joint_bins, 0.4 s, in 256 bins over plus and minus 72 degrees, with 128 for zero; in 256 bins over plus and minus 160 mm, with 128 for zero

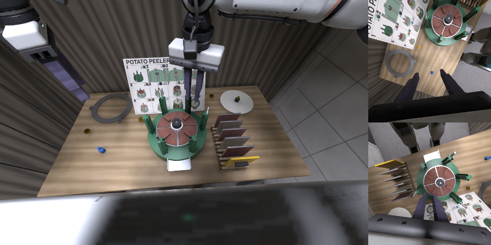R joints 107 20 -96 91 -75 89 95, 455 -49 290, 1 0 -100, 40 92 0, 20. L joints 106 55 -86 99 102 -106 -14, 450 293 345, 0 0 -100, -86 -51 0, 70. Torso joints 398. Base. Head -3 56. Camera 141 -4 594, 56 -3 -83, -5 -100 0

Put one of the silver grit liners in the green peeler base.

126 136 130 132 126 130 95 40 128 128 128 128 128 128 128 139 128 128 128 128 128 128
